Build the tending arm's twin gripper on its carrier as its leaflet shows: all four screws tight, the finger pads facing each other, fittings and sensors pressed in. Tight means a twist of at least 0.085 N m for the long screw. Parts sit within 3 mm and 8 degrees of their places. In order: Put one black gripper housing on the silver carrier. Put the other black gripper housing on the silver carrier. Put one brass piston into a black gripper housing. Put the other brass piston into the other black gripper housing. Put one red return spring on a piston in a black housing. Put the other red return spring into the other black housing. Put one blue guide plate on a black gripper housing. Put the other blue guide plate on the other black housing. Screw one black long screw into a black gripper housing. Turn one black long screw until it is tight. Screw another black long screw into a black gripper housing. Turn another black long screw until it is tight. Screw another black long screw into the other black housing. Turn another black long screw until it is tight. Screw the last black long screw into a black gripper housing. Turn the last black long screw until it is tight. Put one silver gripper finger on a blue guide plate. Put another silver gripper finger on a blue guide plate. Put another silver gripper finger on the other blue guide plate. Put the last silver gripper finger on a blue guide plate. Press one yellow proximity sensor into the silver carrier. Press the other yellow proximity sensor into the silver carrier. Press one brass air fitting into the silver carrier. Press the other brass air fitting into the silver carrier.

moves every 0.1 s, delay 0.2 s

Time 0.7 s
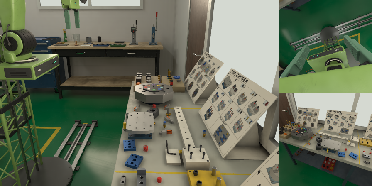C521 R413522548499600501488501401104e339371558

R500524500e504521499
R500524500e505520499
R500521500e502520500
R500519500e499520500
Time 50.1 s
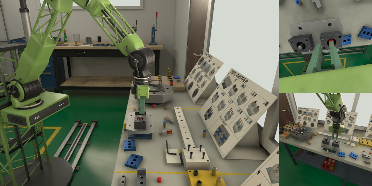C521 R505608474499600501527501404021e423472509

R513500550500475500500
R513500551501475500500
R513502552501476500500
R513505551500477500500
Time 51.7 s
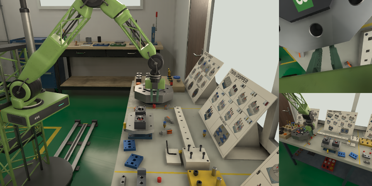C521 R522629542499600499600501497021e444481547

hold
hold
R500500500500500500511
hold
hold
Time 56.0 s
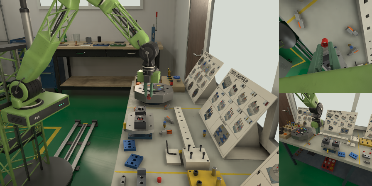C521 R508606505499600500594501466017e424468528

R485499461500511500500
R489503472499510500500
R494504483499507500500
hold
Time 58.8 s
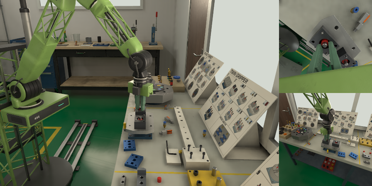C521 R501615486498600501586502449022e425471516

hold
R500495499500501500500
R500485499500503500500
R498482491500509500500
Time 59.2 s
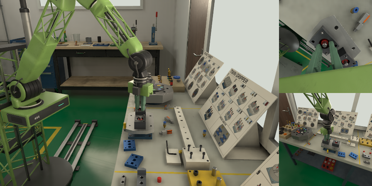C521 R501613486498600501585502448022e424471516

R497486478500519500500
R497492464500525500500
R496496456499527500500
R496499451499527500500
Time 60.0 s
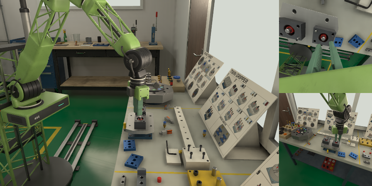C521 R499608455499600501536502407022e420473500

R494513452500525499500
R495517454500525499500
R497522455499525500500
R499528461499523500500
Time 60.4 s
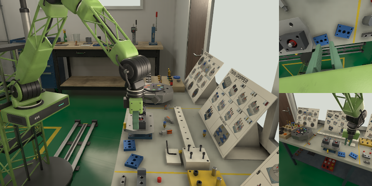C521 R497615430500600502493502400022e421480486

R498531470500520500500
R498529481500515500500
R499527490499510500500
R500518496499506500500
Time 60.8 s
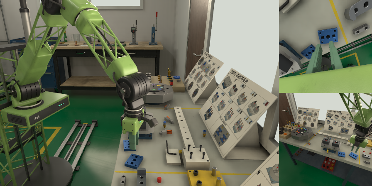C521 R496628418500600502466502406022e425490475

R500507499
hold
hold
R500500500500500500540
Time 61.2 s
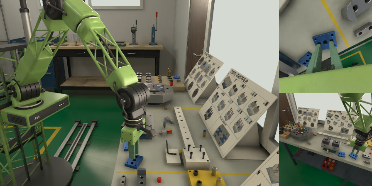C521 R496631418500600501463501407022e427493473

R500500500500500500540
R500500500500500499540
R500500500500500500540
R500500500500500500529
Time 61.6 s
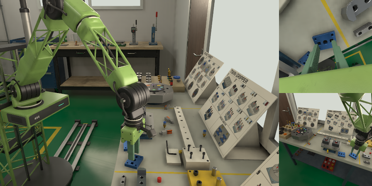C521 R496631418500600501463501407049e427493473

hold
hold
hold
hold
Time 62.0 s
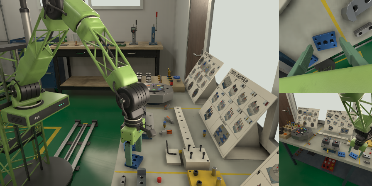C521 R496631418500600501463501407078e427493473

R500504500
R501509500500499500500
R501512500
R501511500
R501507499
hold
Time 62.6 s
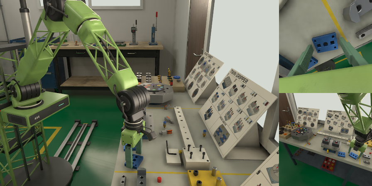C521 R497636418500600501463501407078e429495472

hold
R500500500500500500479
hold
hold
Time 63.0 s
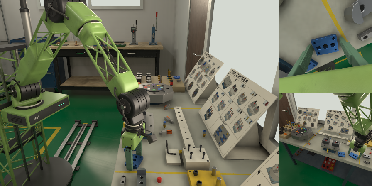C521 R497636417500600501463501407077e429496472

hold
hold
hold
hold
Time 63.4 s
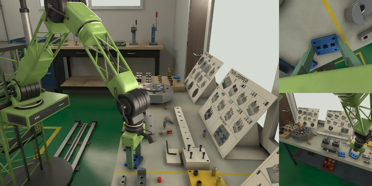C521 R497636417500600501463501407066e429496472

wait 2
R500492501
R500480502500499500500
R500466507500497500500
R502456515500495500500
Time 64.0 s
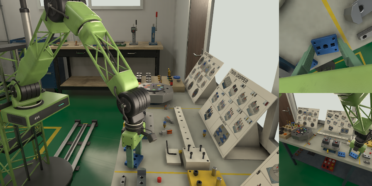C521 R497632418500600501464501407065e428493473

R503453526500493501500
R504455538500492501500
R505463548500490500500
R506470554500489500500
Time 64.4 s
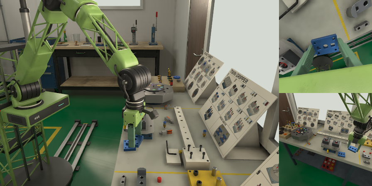C521 R498613429500600501473501404065e422482485

R508481555500489501500
R509490554501489501500
R507500544501490500500
R504509530500492500500
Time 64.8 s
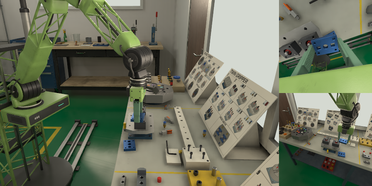C521 R502604456499600501492500400065e420473501

R503511516500495500500
R501506506
hold
hold
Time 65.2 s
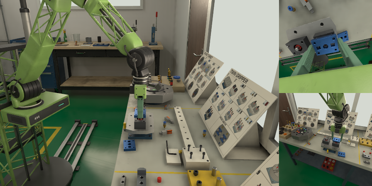C521 R503607462499600500498500400065e422472505

hold
R500501500
R500502500501499500500
R500504500
R500505500
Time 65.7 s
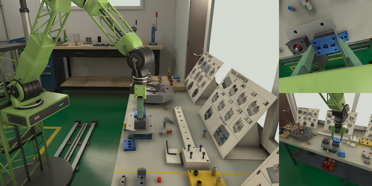C521 R503607462499600501498501400065e422472504

R500505500
R500505500
R500506500
R501506500
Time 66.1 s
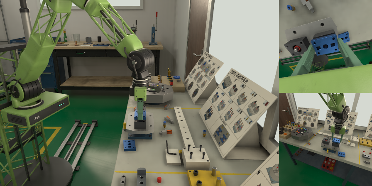C521 R503610462499600501499501400065e423473504

R500505500
R500503500
hold
hold
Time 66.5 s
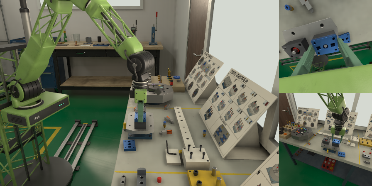C521 R503612462499600501499501400065e424474503

R500501500500500500514
R500501500500500500509
hold
hold
hold
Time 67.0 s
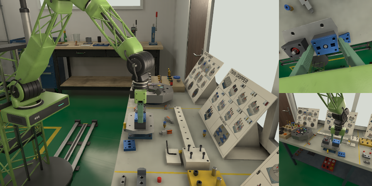C521 R503612462499600501499501400075e424474503

hold
R500496500
R500485500
R497477495
R488478482500499500500
R484487474501493500500
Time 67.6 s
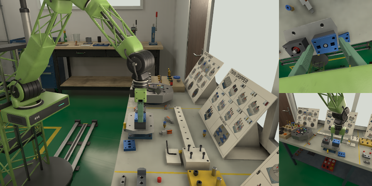C521 R503608462499600501499501400075e421472504

R486500478503480500500
R490510485505470501500
R493513489505467501500
R494511490505467499500
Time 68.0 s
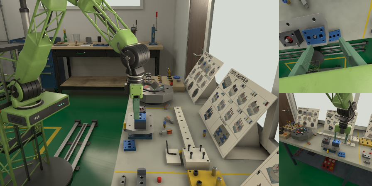C521 R497604453499600504520504402075e418472498

R494512492506467498500
R494514493506467498500
R495516494506467496500
R495517495506467495500
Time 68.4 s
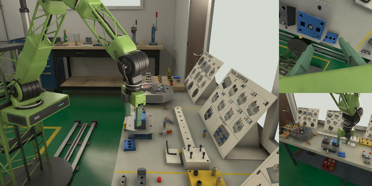C521 R493610449496599512565511425075e420476492

R495519495506467495500
R496521495506467494500
R497523496506469494500
R497526497505472494500
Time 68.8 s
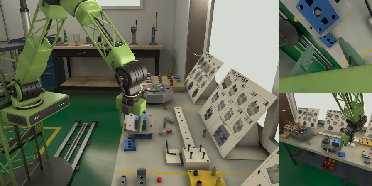C521 R490618447496598519594510467075e422482485

R498525499504478494500
R498522500503484495500
R500514500502491497500
hold
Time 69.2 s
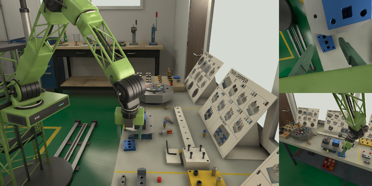C521 R488628446496597524600502506075e426488479

hold
R500500500500500500500
R500500500500500500487
hold
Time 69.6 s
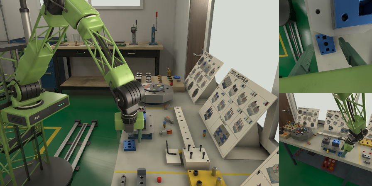C521 R488631446497597525599500511075e426489479

R500500500
hold
hold
hold
